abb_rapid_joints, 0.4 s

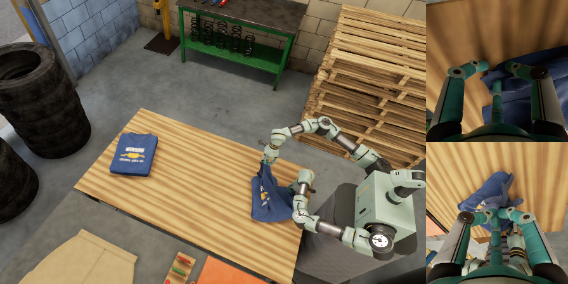R joints 99 29 -100 72 -104 95 -25, 614 -169 236, 5 15 -99, -79 -60 -13, 0, tips 0 -7 144, 7 6 144, -5 1 142. L joints 60 -9 -88 84 -159 114 165, 370 -154 18, 1 -1 -100, -35 94 -1, 37, tips 0 26 147, 23 -13 147, -24 -13 146. Torso joints 407. Base. Camera 681 802 1604, 18 -58 -80, -94 -34 4
T_ROB_R: MoveAbsJ [99.5,28.8,-100.4,71.7,-104.1,94.6,-25.2], vmax, fine, tool0;
T_ROB_R: g_MoveTo 0.0;
T_ROB_R: Set_thumb [0.0,-7.4,144.1];
T_ROB_R: Set_index [6.7,6.1,143.9];
T_ROB_R: Set_middle [-5.1,0.7,142.3];
T_ROB_L: MoveAbsJ [59.9,-9.3,-87.8,84.4,-158.6,114.2,164.6], vmax, fine, tool0;
T_ROB_L: g_MoveTo 37.0;
T_ROB_L: Set_thumb [0.0,25.9,146.5];
T_ROB_L: Set_index [22.8,-13.1,146.7];
T_ROB_L: Set_middle [-23.9,-13.5,146.0];
Set_torso [406.5];
Set_base [0.0,0.0,0.0];

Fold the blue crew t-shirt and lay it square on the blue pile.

T_ROB_R: MoveAbsJ [99.6,28.9,-100.4,71.7,-104.2,94.7,-25.1], vmax, fine, tool0;
T_ROB_R: g_MoveTo 36.4;
T_ROB_R: Set_thumb [0.0,20.0,123.5];
T_ROB_R: Set_index [-25.4,-14.6,111.3];
T_ROB_R: Set_middle [25.6,-15.1,112.1];
T_ROB_L: MoveAbsJ [59.7,-9.3,-87.8,84.1,-158.2,114.3,164.3], vmax, fine, tool0;
T_ROB_L: g_MoveTo 0.0;
T_ROB_L: Set_thumb [0.0,-0.8,133.5];
T_ROB_L: Set_index [-8.7,4.9,126.6];
T_ROB_L: Set_middle [6.7,3.7,128.0];
Set_base [0.0,0.2,0.0];
